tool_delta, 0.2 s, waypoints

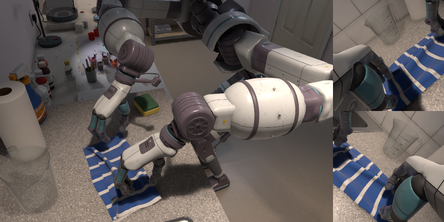R -163 621 659, -1 100 0, -77 -1 -64, 42, tips 21 27 153, 30 89 155, 6 89 155. L -61 621 468, -3 100 -1, 96 3 29, 43, tips 21 -27 153, 30 -90 155, 6 -90 154. Camera 832, 1 63 78, 100 -1 0

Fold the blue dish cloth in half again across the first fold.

R500503524500500500501t500500500 L499497524500500500500t500500500i500500500m500500500
